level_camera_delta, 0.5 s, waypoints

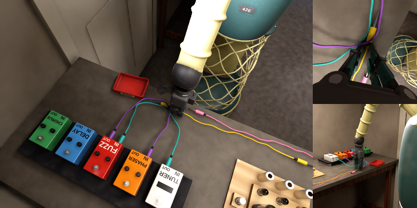R 95 694 336, 0 100 0, 41 0 91, 24. Camera 1575, 1 89 45, 100 -1 0

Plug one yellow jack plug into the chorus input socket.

R488501506500500500499
